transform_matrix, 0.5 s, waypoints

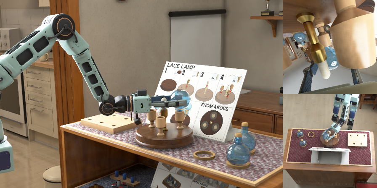R 763 -14 167, 92 -40 2, 40 92 0, 77. Camera -153 -1380 546, 47 86 -21, 87 -48 -2
matrix: 0.017 0.395 0.918 0.763 -0.002 0.919 -0.395 -0.014 -1.000 0.004 0.017 0.167; gripper: 0.077

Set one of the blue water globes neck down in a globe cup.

matrix: 0.016 0.395 0.918 0.762 -0.002 0.919 -0.395 -0.014 -1.000 0.004 0.015 0.156; gripper: 0.063
